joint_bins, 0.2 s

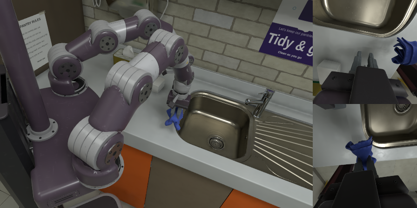R joints -28 48 17 77 0 37 -16, 478 35 129, 0 0 -100, 70 -71 0, 15. L joints -3 60 5 71 2 45 -48, 565 160 117, -3 -2 -100, -76 -65 3, 22. Torso joints 880. Base. Camera -3 -523 833, 41 62 -67, 88 -46 11

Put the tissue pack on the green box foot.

128 128 128 127 128 128 128 22 128 129 128 127 128 128 128 60 128 130 126 109
